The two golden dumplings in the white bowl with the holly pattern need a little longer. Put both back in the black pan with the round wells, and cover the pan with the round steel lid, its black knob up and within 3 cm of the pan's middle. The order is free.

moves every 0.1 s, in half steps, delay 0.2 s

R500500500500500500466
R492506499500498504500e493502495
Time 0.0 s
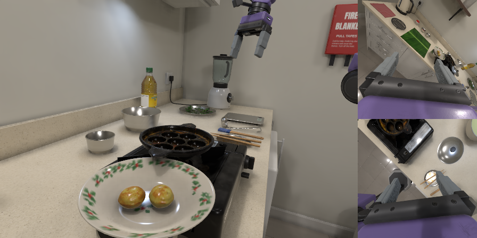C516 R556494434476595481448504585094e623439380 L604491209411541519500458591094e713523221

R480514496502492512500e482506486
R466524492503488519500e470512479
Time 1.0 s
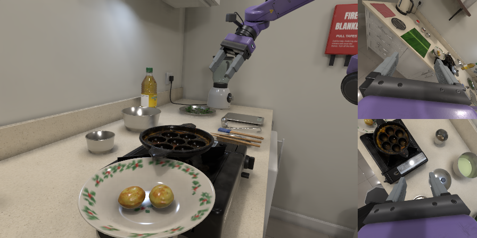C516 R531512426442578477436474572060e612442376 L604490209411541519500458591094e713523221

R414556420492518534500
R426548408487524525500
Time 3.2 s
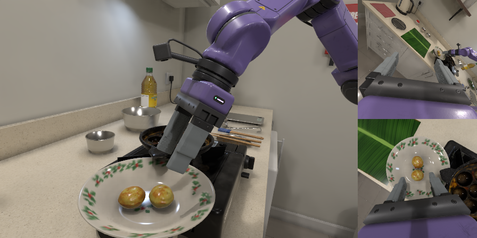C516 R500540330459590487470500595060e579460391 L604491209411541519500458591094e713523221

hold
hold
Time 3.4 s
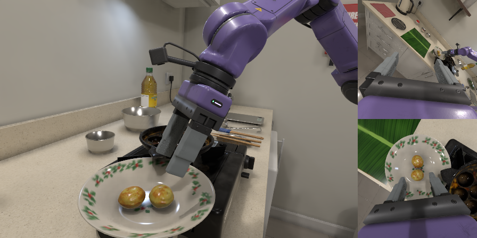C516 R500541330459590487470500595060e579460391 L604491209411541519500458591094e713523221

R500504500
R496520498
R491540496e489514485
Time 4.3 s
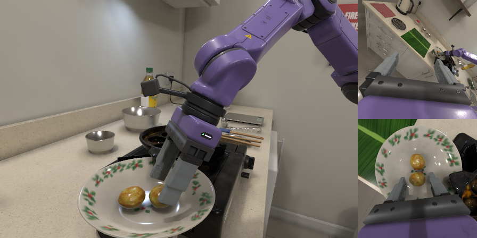C516 R497554329460591487470500595060e574466387 L604491209411541519500458591094e713523221

hold
R500500500
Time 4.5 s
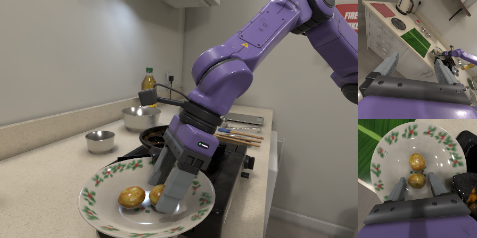C516 R497556329460591487470500595048e574467386 L604491209411541519500458591094e713523221

R500496500
R500492500
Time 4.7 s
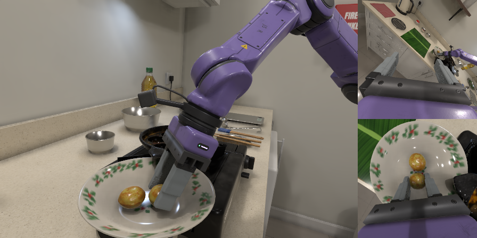C516 R497556328460591487469500595039e574468386 L604491209411541519500458591094e713523221

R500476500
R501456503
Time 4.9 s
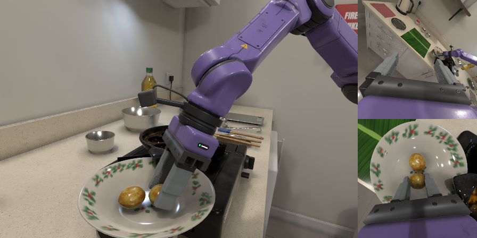C516 R497556328460591487469500595039e574467386 L604491209411541519500458591094e713523221

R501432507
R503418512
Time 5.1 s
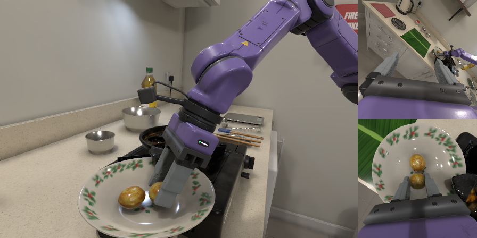C516 R497552328460591487469500595041e574466387 L604491209411541519500458591094e713523221

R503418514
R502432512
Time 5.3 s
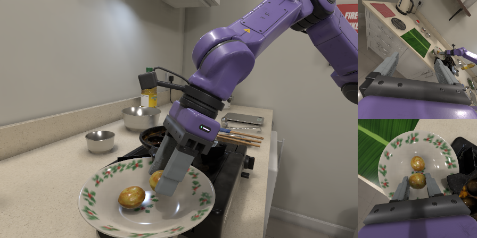C516 R497545329460591487469500595043e576464389 L604491209411541519500458591094e713523221

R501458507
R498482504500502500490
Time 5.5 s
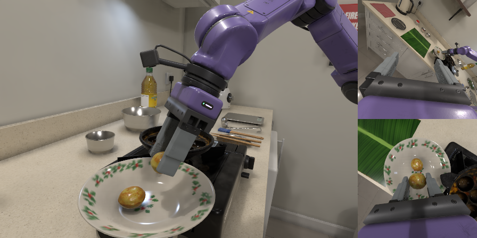C516 R497539331460591487469500595044e578461391 L605491209411541519500458591094e713523221

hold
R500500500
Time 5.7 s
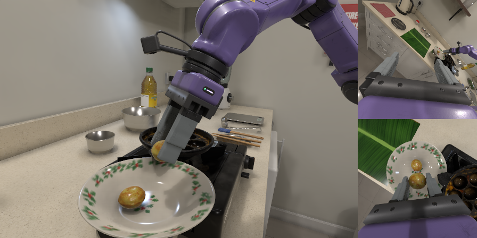C516 R497536331460591487469500595044e578461392 L604491209411541519500458591094e713523221

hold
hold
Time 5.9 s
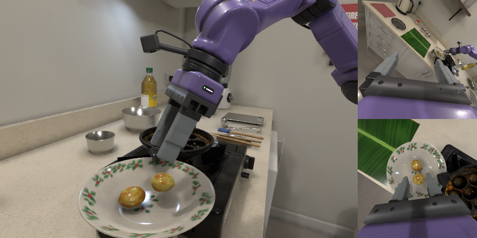C516 R497536331460591487470500595044e578461392 L604491209411541519500458591094e713523221

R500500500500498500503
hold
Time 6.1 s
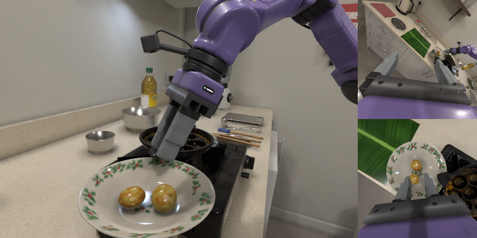C516 R497536331459591487470500595034e578460392 L604491209411541519500458591094e713523221

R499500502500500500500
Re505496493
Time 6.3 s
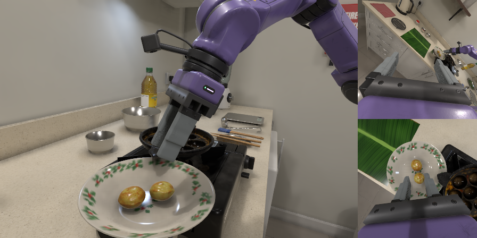C516 R497536331460591487469500595037e578461392 L604491209411541519500458591094e713523221

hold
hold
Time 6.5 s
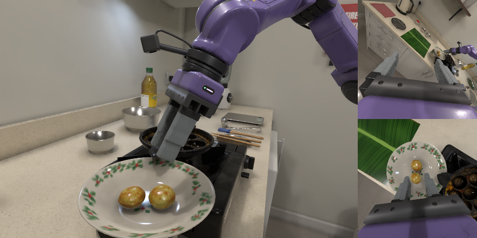C516 R497536331460591487469500595037e578460392 L604491209411541519500458591094e713523221

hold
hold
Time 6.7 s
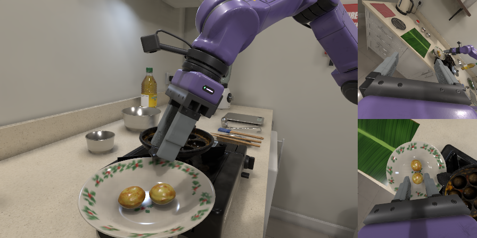C516 R497536331459591487469500595037e579460391 L604491209411541519500458591094e713523221

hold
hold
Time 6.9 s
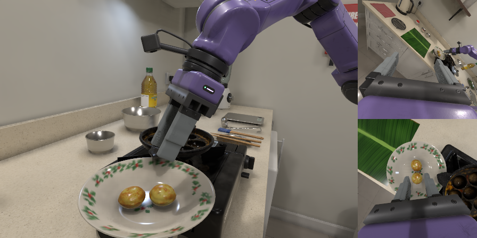C516 R497536331459591487469500595037e579460391 L604491209411541519500458591094e713523221

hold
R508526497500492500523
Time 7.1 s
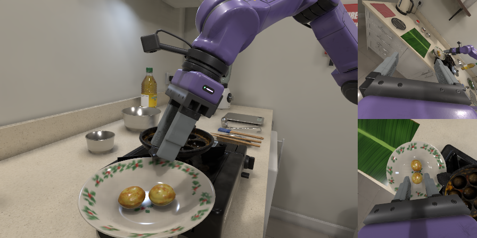C516 R497536331460591487469500595037e579460391 L604491209411541519500458591094e713523221

R513552495500484500500
R511576494500482500500
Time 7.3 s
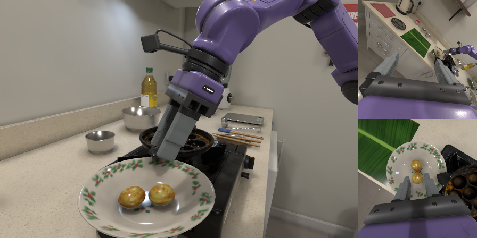C516 R497537331460590487469500595037e579460391 L604491209411541519500458591094e713523221

R501580494500486500500
R494574493
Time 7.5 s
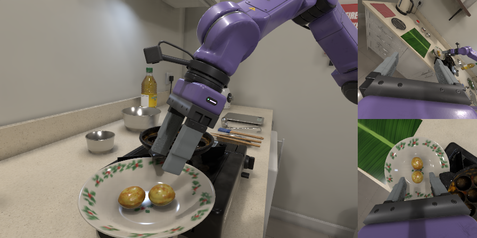C516 R499543330460591484463500593060e577462392 L605491209411541519500458591094e713523221

R490562493
R491540496
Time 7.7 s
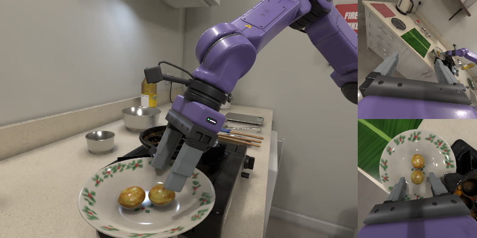C516 R498551330461591483460500592060e575465392 L604491209411541519500458591094e713523221

R494522498500500500475
R498506499
